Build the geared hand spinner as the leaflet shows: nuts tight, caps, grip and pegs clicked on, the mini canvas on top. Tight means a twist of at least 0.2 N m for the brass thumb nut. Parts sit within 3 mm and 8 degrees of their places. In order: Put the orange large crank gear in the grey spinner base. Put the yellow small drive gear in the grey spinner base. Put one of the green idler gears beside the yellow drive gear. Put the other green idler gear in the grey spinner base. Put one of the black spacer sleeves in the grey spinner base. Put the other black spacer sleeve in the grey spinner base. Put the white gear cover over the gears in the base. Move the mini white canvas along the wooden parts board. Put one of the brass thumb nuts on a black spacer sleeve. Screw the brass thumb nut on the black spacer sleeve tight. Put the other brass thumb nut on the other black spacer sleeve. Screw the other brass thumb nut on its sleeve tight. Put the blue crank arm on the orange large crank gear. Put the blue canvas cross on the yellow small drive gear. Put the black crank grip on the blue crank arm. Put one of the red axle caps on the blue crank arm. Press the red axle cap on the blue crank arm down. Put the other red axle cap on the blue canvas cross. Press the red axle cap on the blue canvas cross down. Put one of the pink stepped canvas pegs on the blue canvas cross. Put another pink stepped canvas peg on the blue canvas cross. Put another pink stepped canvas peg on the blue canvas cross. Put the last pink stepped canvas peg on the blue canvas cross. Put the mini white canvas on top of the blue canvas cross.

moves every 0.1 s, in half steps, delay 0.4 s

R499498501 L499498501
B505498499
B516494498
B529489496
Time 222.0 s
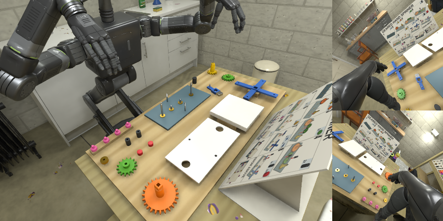C540 R451558379500600500573500432096t515488623i521606624m504606625r487607622l472604602e381562369 L558561451500600500427500568096t515512623i521394624m504394625r487393622l472396602e546571519

B536487496
B532488496
B519493498
hold
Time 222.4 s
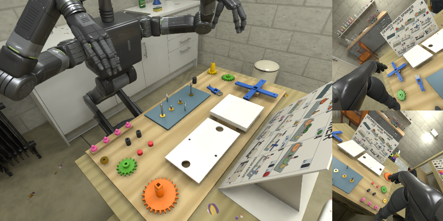C540 R452557375500600499573499431096t515488623i521606624m504606625r487607622l472604602e383562364 L560560446500600499427500569096t515512623i521394624m504394625r487393622l472396602e548571512

hold
hold
hold
R507506490
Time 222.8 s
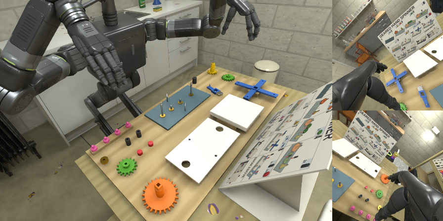C540 R456559363500600501572501431096t515488623i521606624m504606625r487607622l472604602e386562355 L565562433500600501428499569096t515512623i521394624m504394625r487393622l472396602e553571503

L503502494
hold
hold
hold
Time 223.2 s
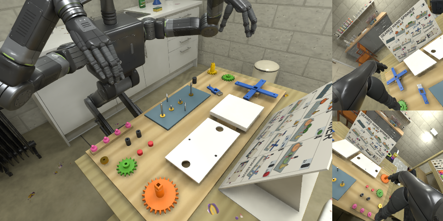C540 R456558365500600500572500431096t515488623i521606624m504606625r487607622l472604602e386562356 L564561435500600500428500569096t515512623i521394624m504394625r487393622l472396602e553571503

hold
hold
hold
Lr500504501
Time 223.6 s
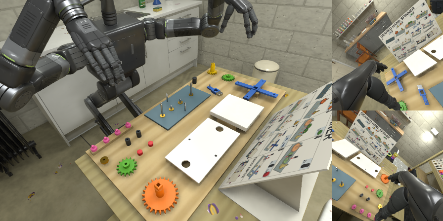C540 R456558365500600500572500431096t515488623i521606624m504606625r487607622l472604602e386562355 L564561435500600500428500569096t515512623i521394624m504394625r487393622l472396602e553571503

Li501500500m501500500r500524499l501512505
Li502500500m502500500r501557481l504543504
Li502500500r502559455l507562480
Lr503537450l505549456
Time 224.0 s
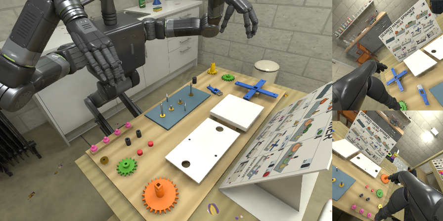C540 R456558365500600500572500431096t515488623i521606624m504606625r487607622l472604602e386562355 L564561435500600500428500569096t515512623i521394624m504394625r487394622l472396602e553571503

Lr501510468l502521458
Lr501501489l500501477
Ll501500495
Lr500499496l501499497
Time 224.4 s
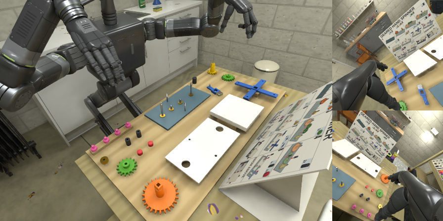C540 R456558365500600500572500431096t515488623i521606624m504606625r487607622l472604602e386562355 L564561435500600500428500569096t515512623i523394624m506394625r489460581l478460584e553571503

Rr500497501
Ri501500500m501500500r500476499l501488505 Lr500500498
Ri502500500m502500500r501442481l505457504 Lr500500499l500500499
Ri502500500r502441455l507438480
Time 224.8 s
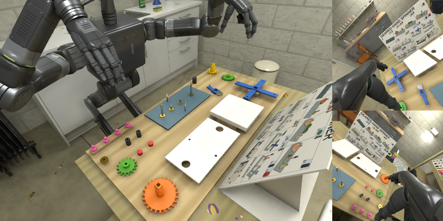C540 R456558365500600500572500431096t515488623i521606624m504606625r487607622l472604602e386562355 L564561435500600500428500569096t515512623i523394624m506394625r490460569l479462562e553571503

Rr503464451l505451456
Rl503479459
hold
Rl500501492
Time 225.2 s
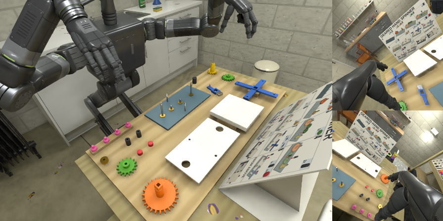C540 R456558365500600500572500431096t515488623i523605624m506606625r488549602l476559604e386562355 L564561435500600500428500569096t515512623i523394624m506394625r490460566l479461560e553571503

R503502497t500503501i500493501m500496500r500500495l500501495 L497502509t500496501i500507501m500504500
R511514480t500509501i500488501m500491500l500501497e483498503 L494516523500502500500t500491501i500512501m500509500e504508532
R522532460t500511501i501486500m500488500e470498504 L492534542500504500500t500489501i501514501m500512500e508514569
R534548438t500512500i501488500m500488500e470506504 L489554562500506500500t500487500i501512500m500512500e508514612
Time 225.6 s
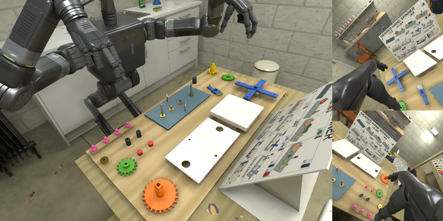C540 R456558365500600500572500431096t515488623i523606624m506606625r490540570l479538563e386562355 L564561435500600500428500569096t515512623i523394624m506394625r490460566l479461560e553571503

R543560422t500511500i500488500m500488500e487522499 L485566578500510500500t500488500i500511500m500512500e500512637
R549566413t500512500i500487500m500488500 L485574586500512500500t500488500i500511500m500512500e488514649
R550568409t500514500i500488500m501488500 L484578588499512501500t500487500i500511500m500512500e476520647
R550570409t500512500i500495500m501488500 L482580589499512501500t500488500i500505500m500512500e463524643
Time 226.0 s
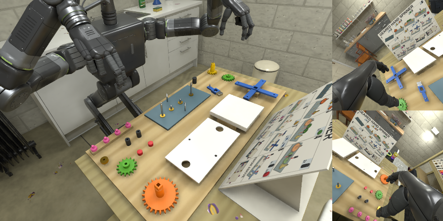C540 R460563358500600500572501431077t515500624i524589625m506594625r490540566l479539560e382562356 L563567442500600500429500571076t515500624i524410626m506406625r490460566l479461560e554573514

R552570408t500504500i500497500m500495500 L482580589500514503500t500497500i500505500m500505500e451522638
R552568411t500503500m500496500 L484578588501514501500t500498500m500504500e440510632
R552570411t500499500i500499500m500499500 L485578584500512500500i500502500e426488632
R550570409t500510499i499495500m500494499r500500499l500500499 L485578575500510500500t500489499i499505499m500506499r500500498l500500499
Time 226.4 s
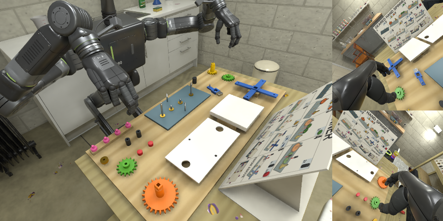C540 R469576341499600501572501431047t515515624i524575625m507578625r490540566l479539560e384568355 L560582457501600500435501576047t515484624i524423626m506422625r490460566l479461560e550576542

R547572412t500502500i500499500m500499500r500501500l501500500 L486572562499508501500t500498500i500500499m500501500r500500501l501500500
R543574419t500501500i500501500 L490562541i500499500r500500501
R538576430r500500501 L494546523r500500501l500500501
R525566455m500501500 L497524509
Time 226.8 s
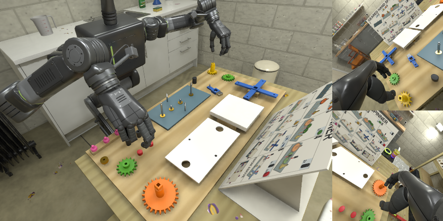C540 R479589324499600501572501431041t515518624i524574625m506574625r490540566l479539559e391573354 L558597473501600500441500581039t515481624i524427625m506426625r490460565l479461559e537575567

R513550476 L499508504
R504526493
hold
hold
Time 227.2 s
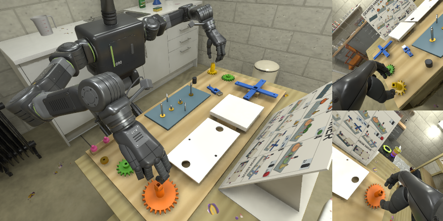C540 R486603311499600501572501431040t515520624i524574625m506574625r490540566l479539560e398577354 L556607479500600500443500582040t515481624i524426625m506426625r490460566l479461560e529569576

hold
hold
hold
L497498500
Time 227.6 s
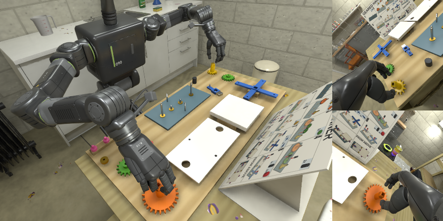C540 R487607310500600500572500431040t515520624i524574625m507574625r490540566l479539560e399579354 L556607479500600500443500582040t515481624i524425625m506426625r490460566l478461560e528569576

R496496501 L497496500
hold
L497496500
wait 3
R499516501
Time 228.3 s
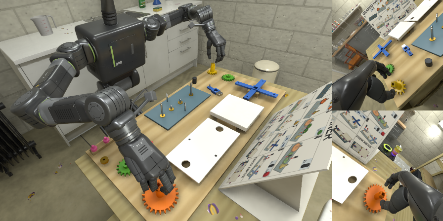C540 R487607310500600500572500431040t515520624i524574625m507574625r490540566l479539560e398579354 L556607479500600500443500582040t515481624i524425625m506426625r490460566l478461560e528569576

R499534499
R499548499
R499544499
R497538500
R496528501
R499516501
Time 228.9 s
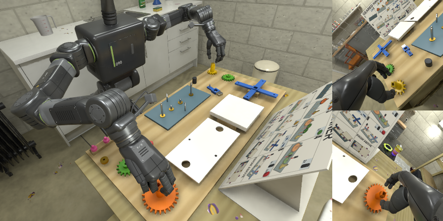C540 R487611310500600500572500431040t515520624i524574625m507574625r490540566l479539560e398581355 L556607479500600500443500582040t515481624i524425625m506426625r490460566l478461560e528569576

R499506501
hold
hold
Rt500503500i500497500m500497500
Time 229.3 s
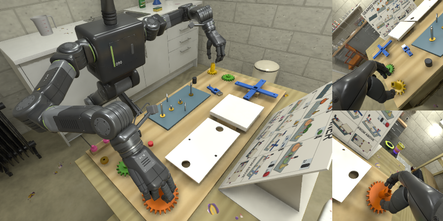C540 R487618310500600500572500431040t515520624i524574625m507574625r490540566l479539560e397584355 L556607479500600500443500582040t515481624i524425625m506426625r490460566l478461560e528569576

Rt500505500i500495500m500495500
Ri500495500m500495500
Rt500504500i500495500m500495500
Rt500504500i500495500m500495500
Rt500504500i500495500m500495500
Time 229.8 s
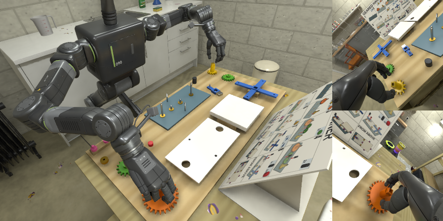C540 R487618310500600500572500431037t515521624i524573625m506573625r490540566l479539560e397584355 L556607479500600500443500582040t515481624i524425625m506426625r490460566l478461560e528569576

Rt500504500i500495500m500495500
Rt500504500i500495500m500495500
Rt500504500i500495500m500495500
Rt500499500m500500499
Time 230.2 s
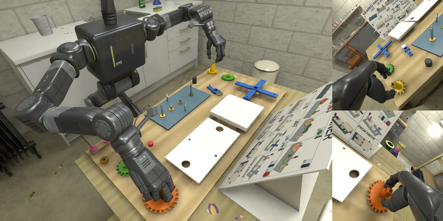C540 R487618310500600500572500431025t515526624i524566625m506566625r490540566l479539560e397584355 L556607479500600500443500582040t515481624i524425625m506426625r490460566l478461560e528569576

Rt500506499i500498499m500498499r500500499l500500499
Rt501512497i499496498m499496498r500500497l500500498
Rt501514496i499496498m499494498l500500497
Rt501510497m500495498r500500497
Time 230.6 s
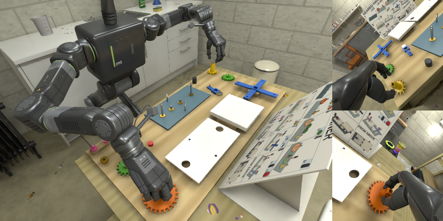C540 R487618310500600500572500431019t515528625i524561626m507562626r490540566l479539560e397584355 L556607479500600500443500582040t515481624i524425625m506426625r490460566l478461560e528569576

Rt501510497i499494498m500494498r500500497l501500497
Rr500500497
Rr500500497l501501498
Ri499495499r500500497l500500498
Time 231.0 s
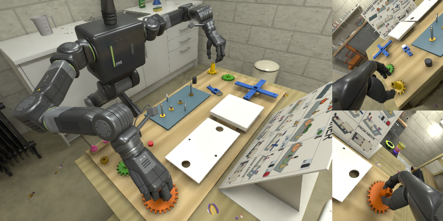C540 R487618310500600500572500431017t515530624i524562625m506562625r490540564l479539557e397584355 L556607479500600500443500582040t515481624i524425625m506426625r490460566l478461560e528569576

R500484506
R502462513r500501497l500500498
R510444538
R520442571
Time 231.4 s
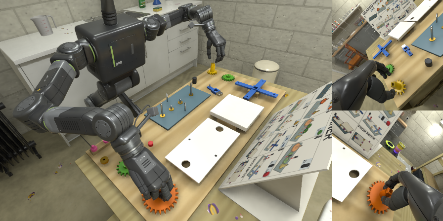C540 R487618310500600500572500431017t515530624i524561625m506561625r491540560l480540554e397584355 L556607479500600500443500582040t515481624i524425625m506426625r490460566l478461560e528569576

R528450600t500511497i499494498r499501499l500501499
R532460613t500512497m500494498
R533470620t501514496i499493498m500493497r499501499
R535474621t501515496r500502499l500501499
